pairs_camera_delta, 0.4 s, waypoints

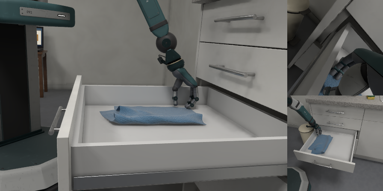R 145 31 956, -22 97 12, 97 20 13, 29, tips 15 25 124, 21 69 126, 4 68 125. Camera 738, 5 -97 -23

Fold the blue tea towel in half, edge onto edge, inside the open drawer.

position x=-3 y=-4 z=-1 rotation rx=+0.1 ry=-0.4 rz=+0.4 grip=+1 thumb thumb_x=+0 thumb_y=+0 thumb_z=+0 index index_x=+1 index_y=+2 index_z=+0 middle middle_x=+0 middle_y=+0 middle_z=+0
